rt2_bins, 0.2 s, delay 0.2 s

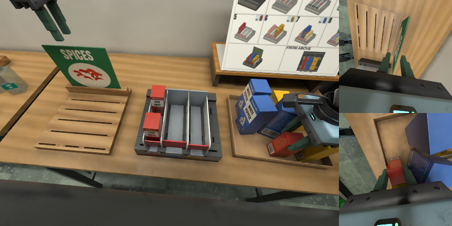R 393 -315 915, 0 0 -100, 100 -1 0, 40. L 574 333 1090, 0 0 -100, 100 0 0, 28. Base. Camera 193 6 1282, 58 5 -81, 8 -100 0

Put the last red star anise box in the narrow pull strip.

0 128 128 133 128 128 128 178 128 128 128 128 128 128 190 128 128 128
